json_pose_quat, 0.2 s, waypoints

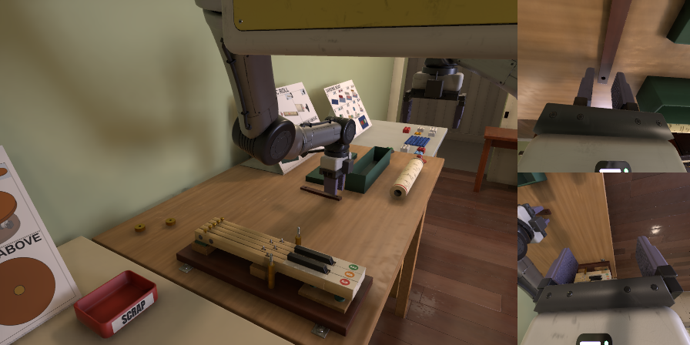R 517 24 270, 0 0 -100, 0 -100 0, 94. L 533 249 38, -1 0 -100, 99 -12 -1, 30. Camera -351 -65 455, 78 51 -37, 54 -84 -1
{"right": {"position": [0.517, 0.024, 0.270], "rotation": [0.000, 1.000, 0.000, 0.000], "gripper": 0.094}, "left": {"position": [0.533, 0.249, 0.038], "rotation": [0.003, -0.747, -0.665, 0.004], "gripper": 0.030}}

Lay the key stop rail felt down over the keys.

{"right": {"position": [0.517, 0.023, 0.270]}, "left": {"position": [0.534, 0.249, 0.034], "rotation": [0.002, -0.747, -0.665, 0.003]}}
